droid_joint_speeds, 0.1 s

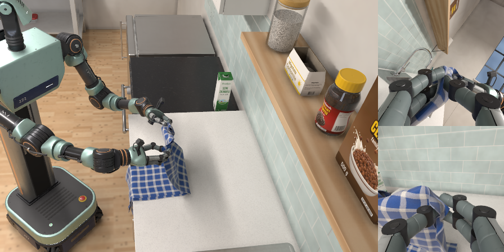R joints 64 -11 45 61 -59 29, 789 68 1170, 49 86 -17, 87 -49 0, 0, tips 0 -7 146, 12 6 148, -12 5 147. L joints 15 12 102 92 -21 56, 678 207 1145, 85 -40 34, -52 -65 55, 0, tips 0 7 146, 12 -3 148, -12 -4 146. Torso joints 700. Camera 1348 -702 2194, -38 62 -68, 80 59 9

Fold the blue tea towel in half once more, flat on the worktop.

[-0.01, 0.02, 0.01, 0.05, -0.06, -0.03, 1.00, 0.000, 0.000, 0.000, 0.000, 0.000, 0.000, 0.000, 0.000, 0.000, -0.03, -0.01, 0.04, -0.02, -0.02, 0.01, 1.00, 0.000, 0.000, 0.000, 0.000, 0.000, 0.000, 0.000, 0.000, 0.000, 0.000]
